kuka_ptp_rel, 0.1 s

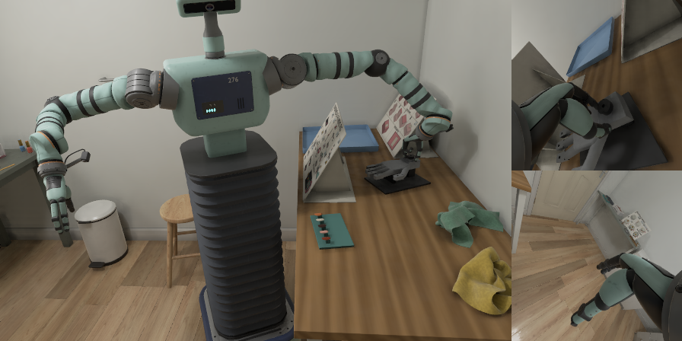R joints -46 70 36 126 84 -59 30, 285 -478 222, 0 0 -100, 100 0 0, 81, tips 13 -10 103, 18 89 104, 3 90 105. L joints 23 93 -80 60 -90 93 -49, 112 693 97, 0 0 -100, 96 28 0, 18, tips 12 -18 104, 13 -61 105, 5 -37 62. Torso joints 328. Base. Camera 1165 -184 676, -88 21 -42, 27 96 -8

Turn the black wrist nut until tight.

R: PTP_REL {A1 0.05, A2 0.06, A3 -0.05, A4 0.01, A5 -0.04, A6 -0.02, A7 0.09}
L: PTP_REL {A1 0.25, A2 -1.93, A3 -0.47, A4 -5.31, A5 -0.20, A6 1.75, A7 -3.94}
L: GRIP(19.0)
